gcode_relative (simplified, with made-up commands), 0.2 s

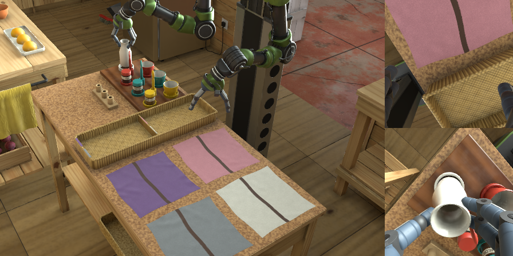R 393 -386 153, -1 0 -100, -75 66 0, 29, tips 0 -23 145, 12 24 146, -12 21 146. L 338 222 126, 5 -1 -100, 86 -51 5, 126, tips 0 75 145, 12 -74 147, -12 -74 147. Base. Camera 1288 1381 1183, -47 -63 -61, -82 58 3

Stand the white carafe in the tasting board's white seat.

T1 G91 G1 X0.9 Y0.7 Z-5.2 A0.3 B0.3 C0.0 S13.8
